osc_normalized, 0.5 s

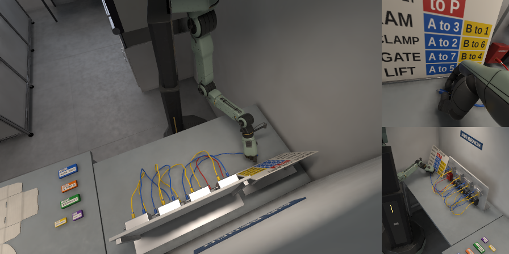R 382 -492 874, 41 -5 -91, -25 -97 -5, 5, tips 22 39 129, 24 74 131, 8 52 89, -13 49 79. Base. Camera -51 -854 1968, 4 48 -87, 99 -10 -1

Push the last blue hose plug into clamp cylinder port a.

[0.003, -0.006, -0.084, 0.000, 0.000, 0.000, 0.92, 0.000, 0.000, 0.000, 0.000, 0.000, 0.000, 0.000, 0.000, 0.000, 0.000, 0.000, 0.000, 0.000, 0.000, 0.000]
